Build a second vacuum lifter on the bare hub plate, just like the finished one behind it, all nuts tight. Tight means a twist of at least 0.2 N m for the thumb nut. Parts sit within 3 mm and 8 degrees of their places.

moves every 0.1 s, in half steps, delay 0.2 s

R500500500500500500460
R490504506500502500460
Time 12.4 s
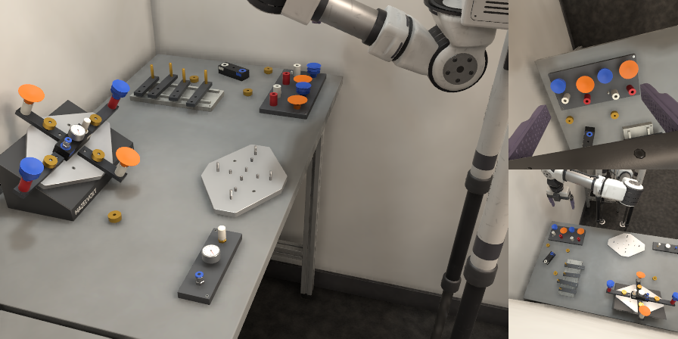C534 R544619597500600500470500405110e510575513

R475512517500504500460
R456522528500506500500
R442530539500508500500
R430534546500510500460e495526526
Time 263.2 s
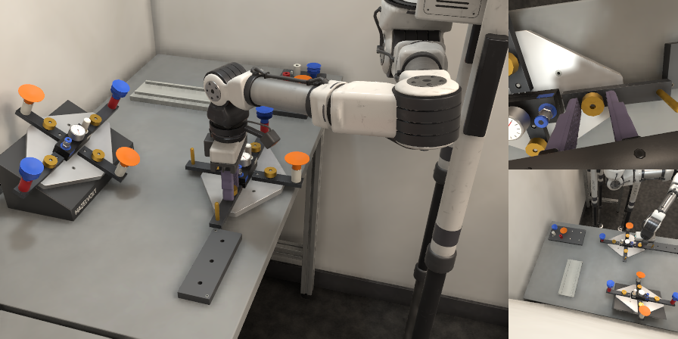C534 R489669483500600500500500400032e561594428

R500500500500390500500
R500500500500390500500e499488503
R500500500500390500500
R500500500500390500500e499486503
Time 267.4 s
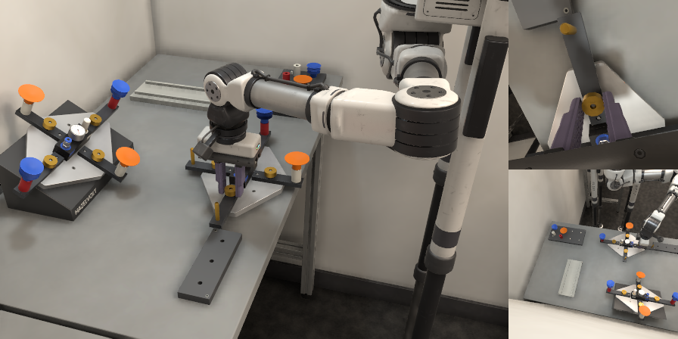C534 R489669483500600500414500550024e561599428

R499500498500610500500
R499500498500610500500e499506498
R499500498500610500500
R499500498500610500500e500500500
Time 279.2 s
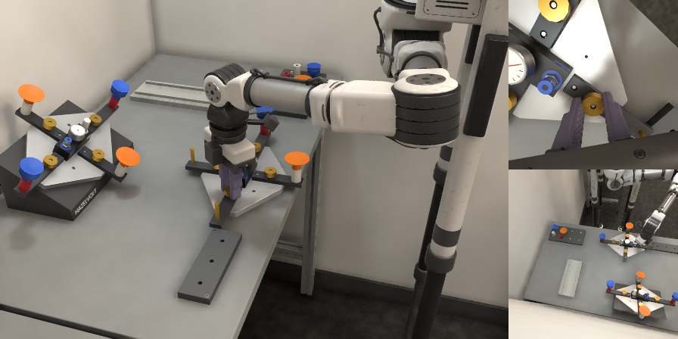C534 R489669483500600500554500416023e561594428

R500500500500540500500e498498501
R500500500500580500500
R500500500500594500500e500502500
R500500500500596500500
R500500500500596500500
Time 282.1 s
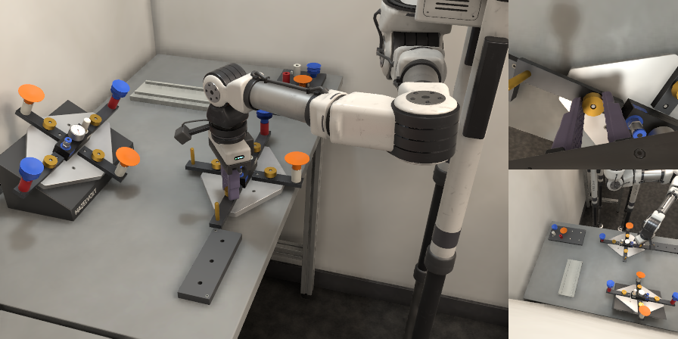C534 R489669483500600500471500596023e561601427

R502500499500532500500
hold
R500500500
hold
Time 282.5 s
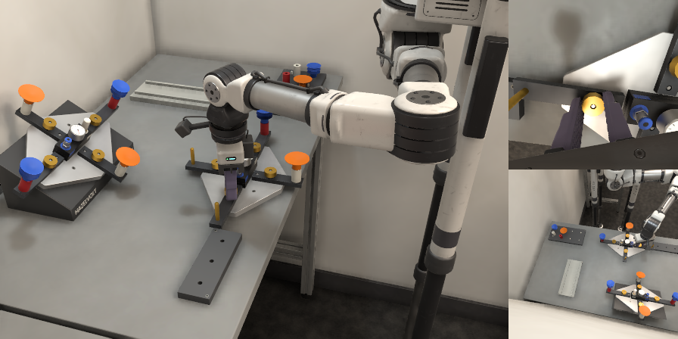C534 R489669483500600500492500600024e561601427

R500500500500502500511
hold
hold
hold
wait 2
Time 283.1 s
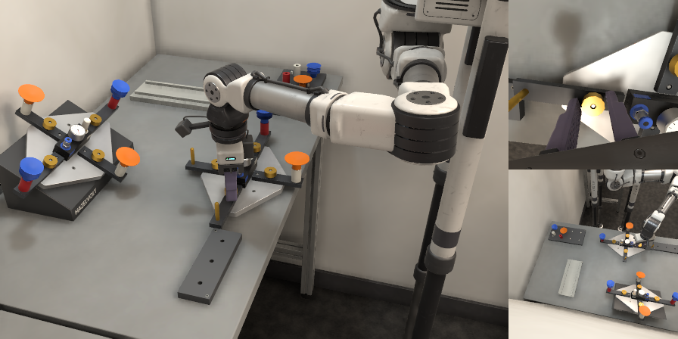C534 R489669483500600500492500600035e561601427

R500478500e502484499
R502454503500500500497e503472501
R507438519e498466504
R513434541e490466506
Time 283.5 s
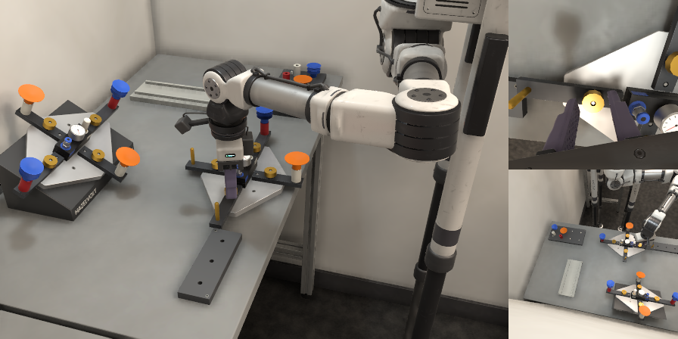C534 R489666483500600500493500600035e561600427

R518442570e469460514
R527462593e452468517
R531480605e439476522
R531490607e429480525
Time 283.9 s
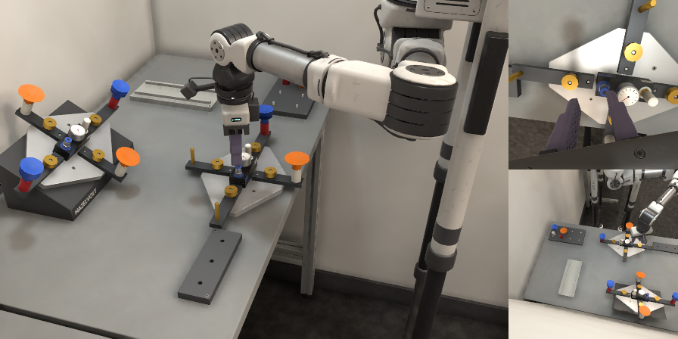C534 R493653494500600500492500600032e558592429

R531494607e420482533
R531498607e415480541
R531500607e409480554
R531498607e407480562
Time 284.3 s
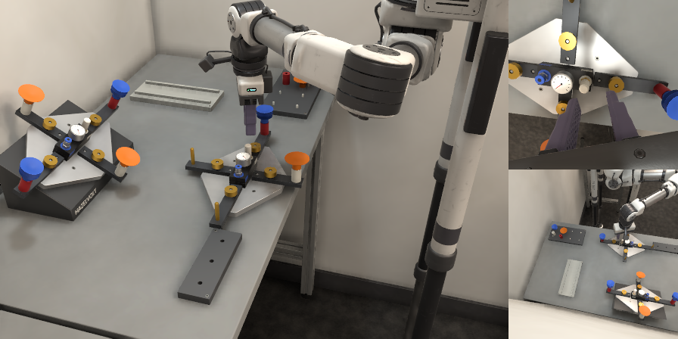C534 R500651517500600500492500600032e543586435

R533498608e406480574
R533498608e408478584
R531498607e412480596
R529498608e416488603
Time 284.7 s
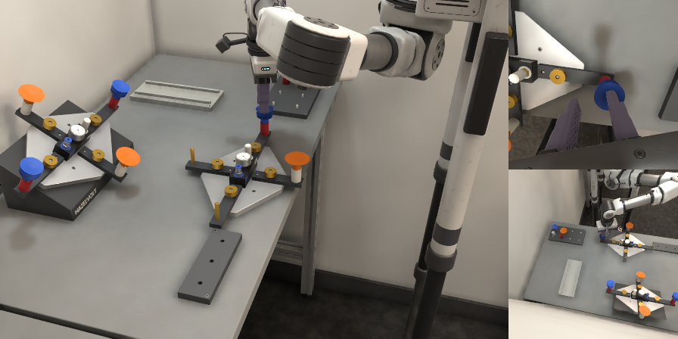C534 R507651541500600500493500600032e523582449

R531500607e415518608
R531498607e424522615
R531498607e440506619
R531498607e455492621
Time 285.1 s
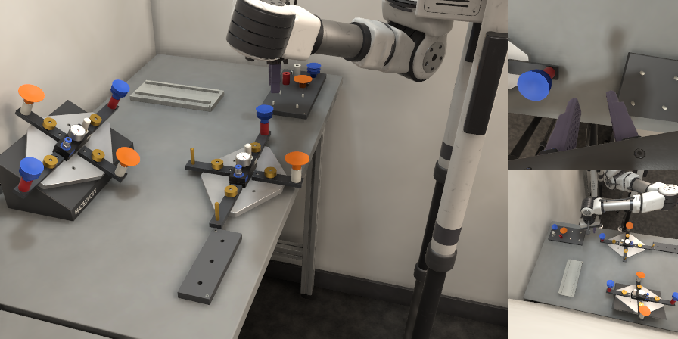C534 R514650564500600500493500600032e504580471

R531498607e466492624
R531498607e476494621
R531498607e486498622
R531500607e494502620
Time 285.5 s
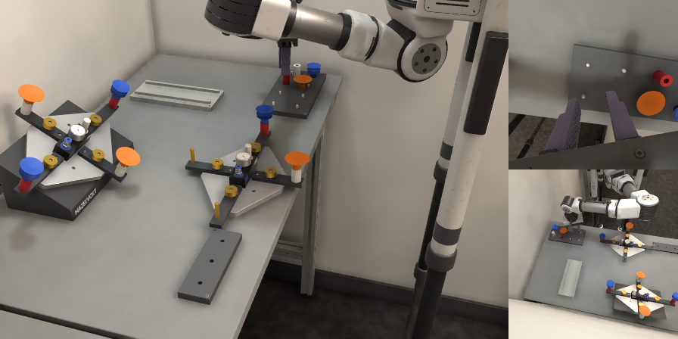C534 R522650587500600500493500600032e493580498

R531504607e502506617
R531510605e509510613
R530522598e513516604
R525536585e513526590
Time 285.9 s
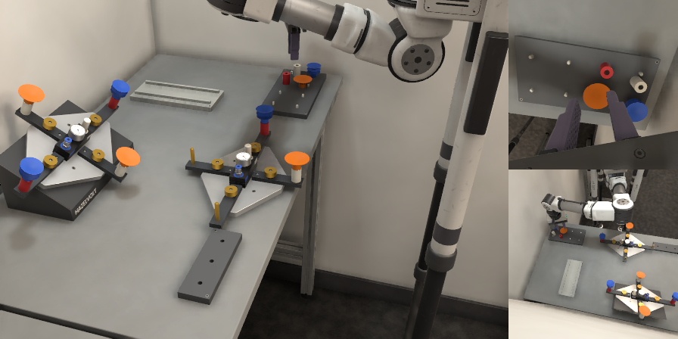C534 R530651613500600500493500600032e493581531

R515544556e509526559
R506542529
R501526509
R499510503
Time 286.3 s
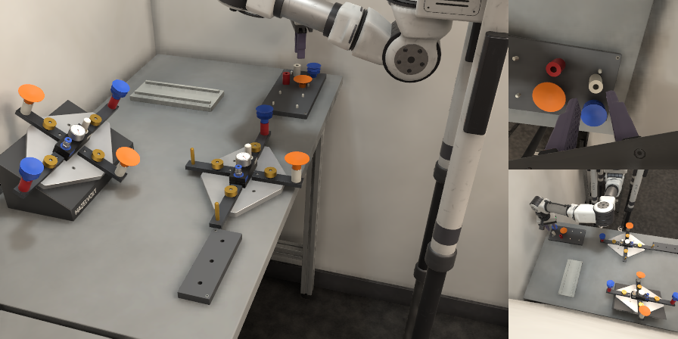C534 R534659626500600500493500600032e495586545

hold
hold
R494514497
R489528497
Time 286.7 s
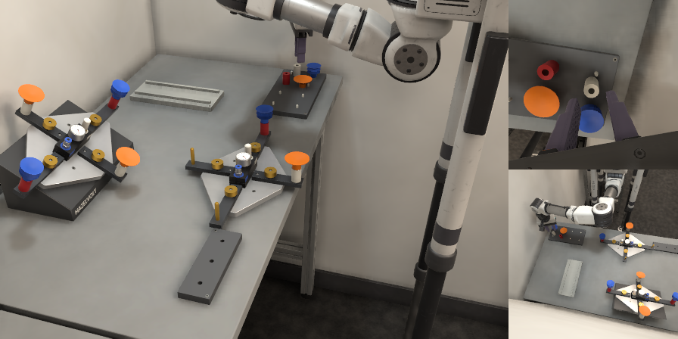C534 R534661627500600500493500600032e495587545

R490536499
R496536500
R500524500
hold
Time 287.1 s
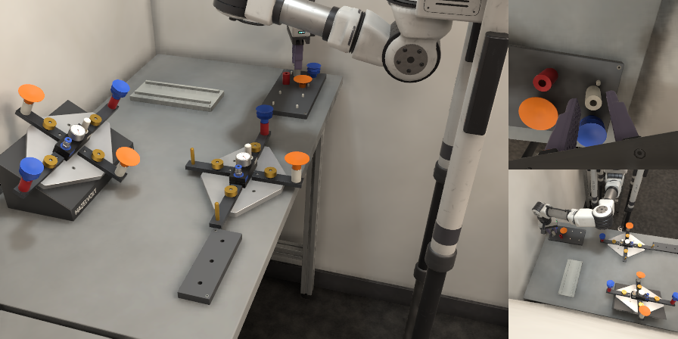C534 R532668626500600500493500600032e494591545

hold
R502498499500500500468
Re502490499
R500500500
hold
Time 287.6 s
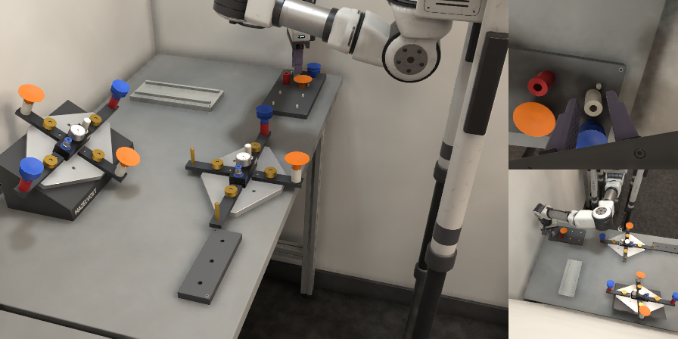C534 R532668626500600500493500600032e494591545

hold
hold
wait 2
R499478498
R497456495
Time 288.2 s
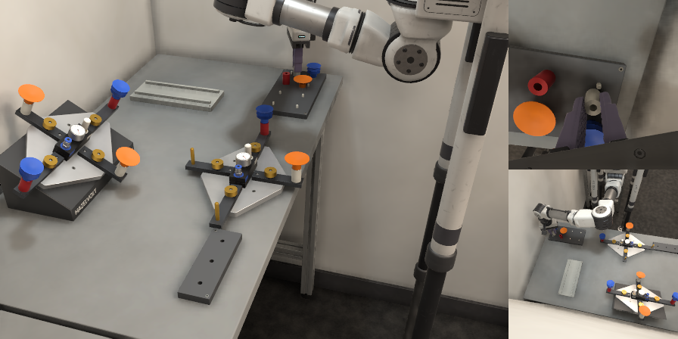C534 R532669626500600500493500600017e494590545

R488442475
R477440453e494466446
R463450429e490468420
R455466413e491474401
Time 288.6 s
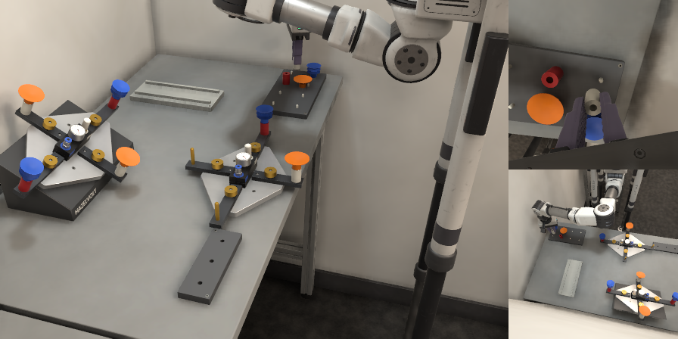C534 R530659623500600501493499600017e493585538

R450482404e492486391
R449492402e498492390
R449496402e504498389
R451498401e512500391
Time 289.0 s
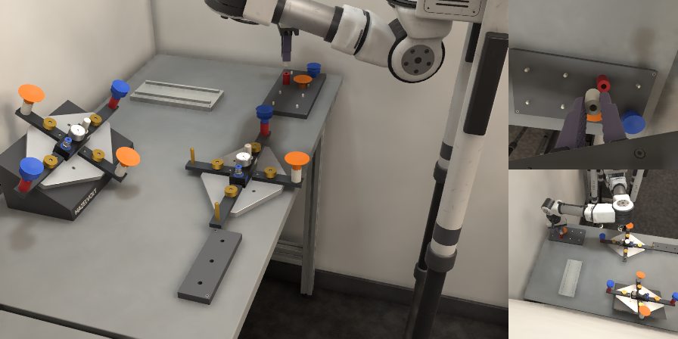C534 R522653607500600501493499600017e491581521

R451498401e519502391
R449498402e527504391
R448498400e534506392
R448498400e540508398
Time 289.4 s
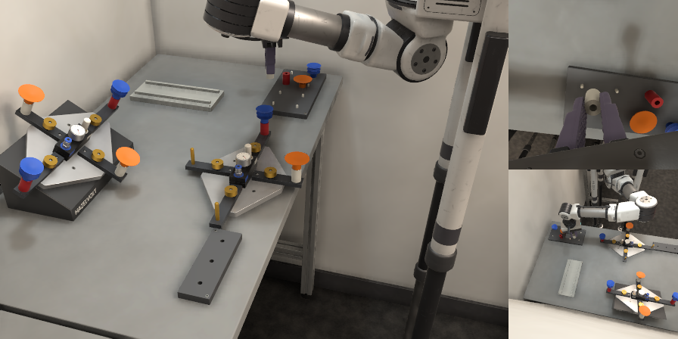C534 R511652586500600501493499600017e493581496

R449496402e545508404
R450498404e549510411
R449498402e554510415
R448498400e557510423
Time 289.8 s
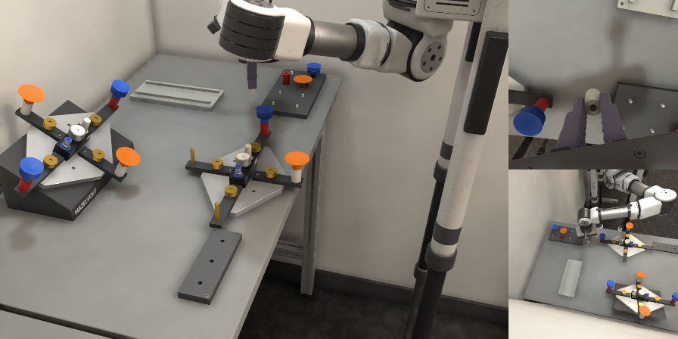C534 R499651564500600501493499600017e502583473

R449496402e558510429
R449498402e557512436
R449498402e555512444
R450500404e550512454
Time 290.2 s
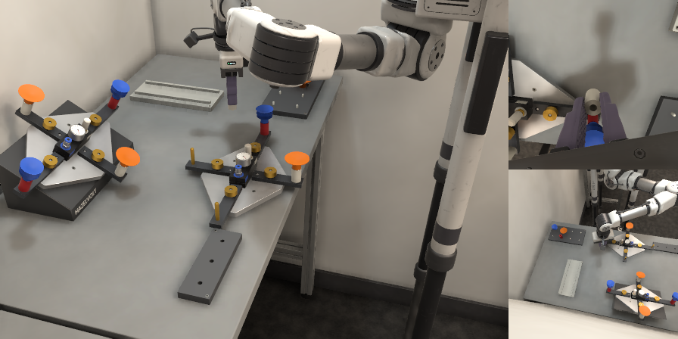C534 R486651540500600501493499600017e517586452

R452502407e545512462
R456506414e539512468
R465510432e528512477
R475514454e517510485
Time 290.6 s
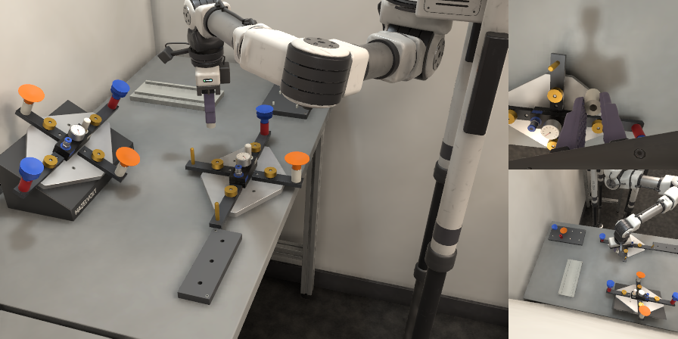C534 R477651522500600500493500600017e525588445

R489510477
hold
hold
hold
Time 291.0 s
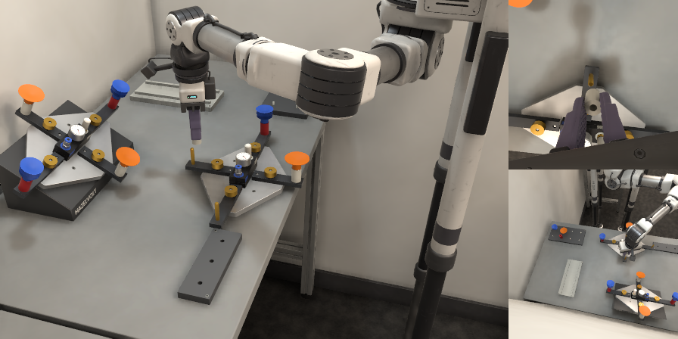C534 R471653512500600500493500600017e529591441

hold
R490508499
R483514498
R486516499
R496514500
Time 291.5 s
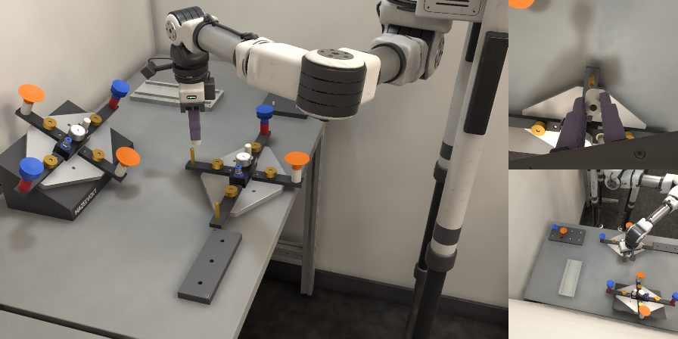C534 R470654512500600500493500600017e528592442

R500514500
R500514500
hold
hold
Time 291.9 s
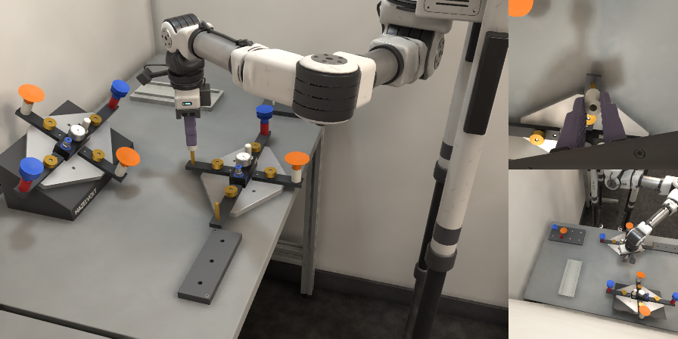C534 R468657512500600500493500600017e528593442

hold
R500514500
R500526500
R500532500
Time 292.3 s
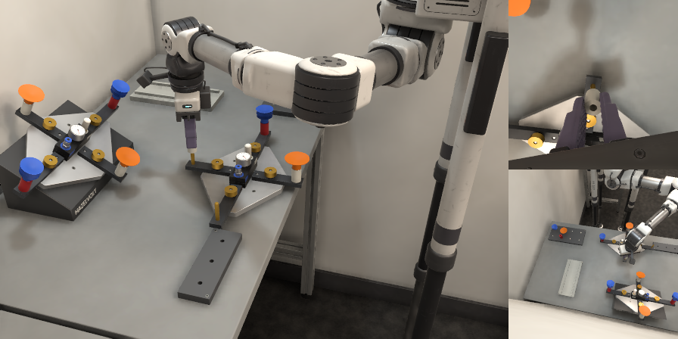C534 R468658512500600500493500600017e527594442

R500530500e497508502
R500526500
R500518500500500500512
R500510500
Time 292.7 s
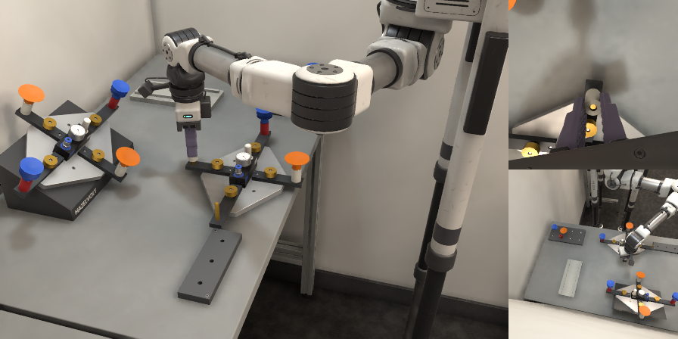C534 R468665512500600500493500600017e527597442

hold
hold
hold
hold
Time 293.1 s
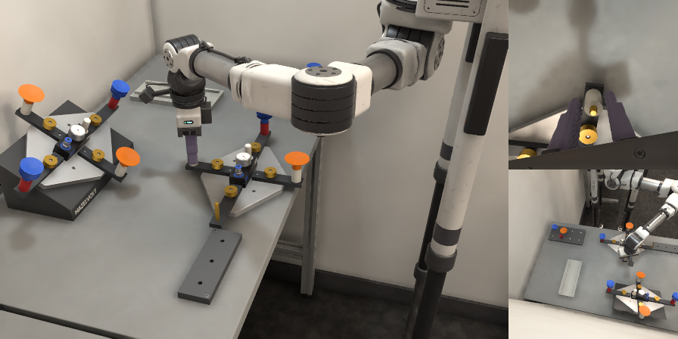C534 R468667512500600500493500600029e527598442

R500478500
R503458505
R516452528500500500503
R530458554e484470516
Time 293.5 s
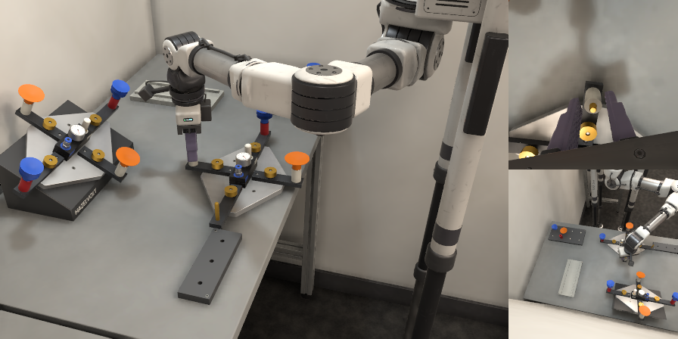C534 R468664512500600500492500600029e527597442

R540470576e471472526
R547484588e462478534
R551494595
R552500597
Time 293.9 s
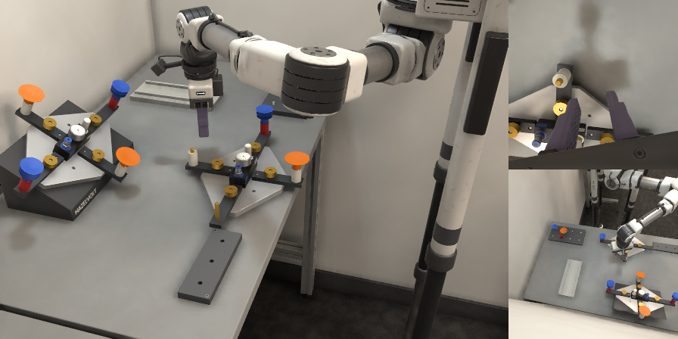C534 R476656524500600500493500600032e524591445

R550502596e446492555
R550502596e446486562
R551502595500500500500
R551504595
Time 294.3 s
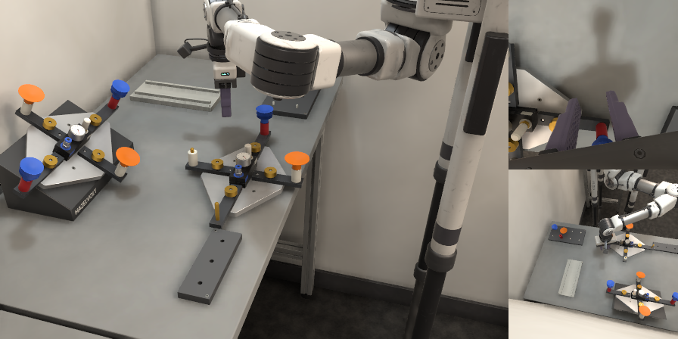C534 R487656545500600500492500600032e513589456

R551504595e448492582
R551502595
R551502595
R551502595e460498602
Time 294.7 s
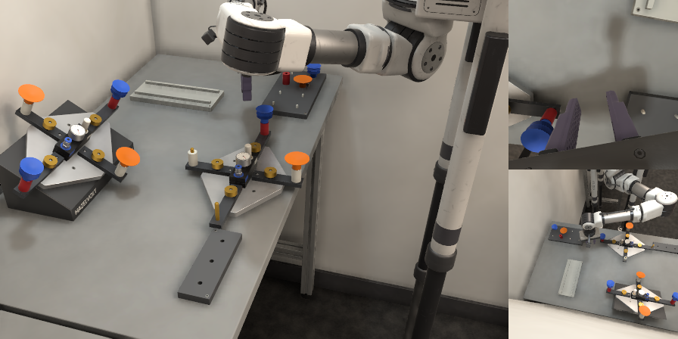C534 R500656568500600500492500600032e498587477

R549502594e468496607
R549502594e475496608
R551504595e481500609
R551506595e488502609
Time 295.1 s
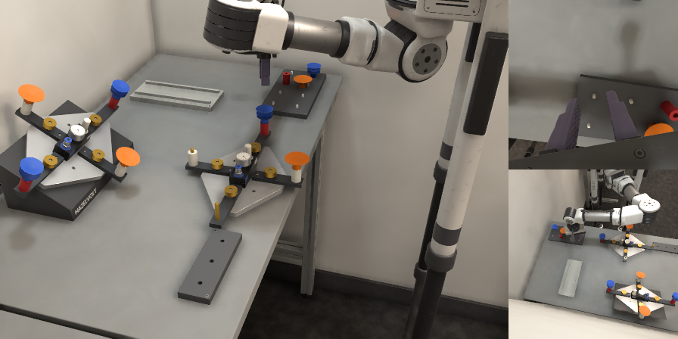C534 R510657586500600500492500600032e492586494

R548508590e495504605
R543508581e500508595
R535512563e503508572
R524516544
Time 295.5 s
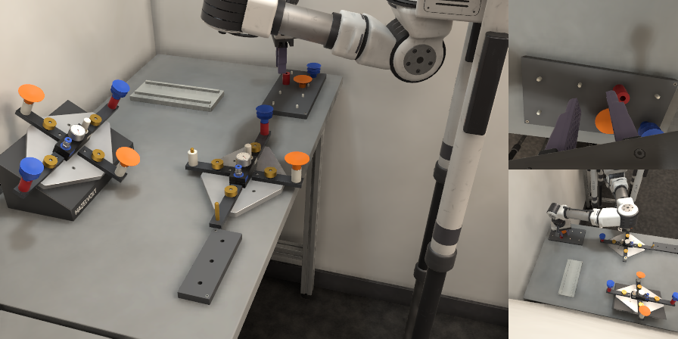C534 R521658606500600500492500600032e490586518

R510510522
hold
R500500500
hold
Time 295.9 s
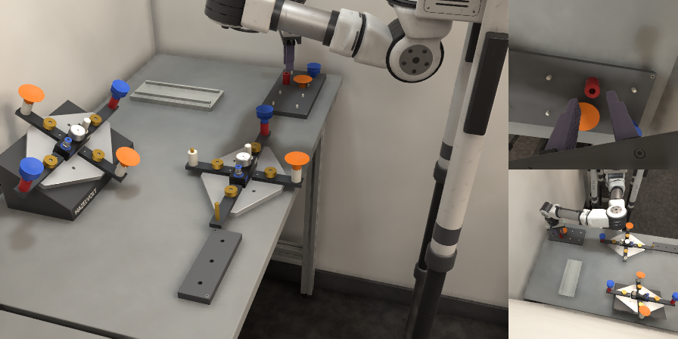C534 R525661613500600500492500600032e490588530

R500504500
R495514499
R490528499
R493536500
R497536499
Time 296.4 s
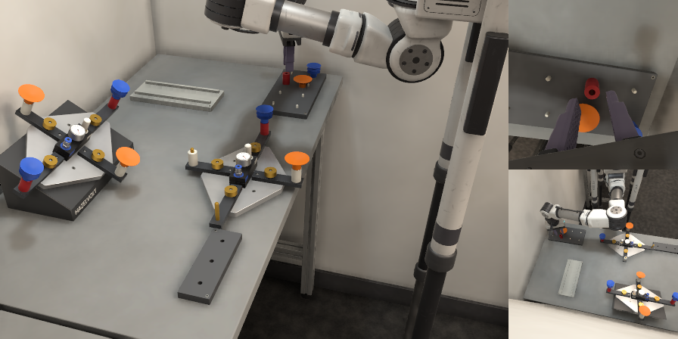C534 R525662613500600500493500600032e490589530

R500522500
hold
hold
R500500500500500500467
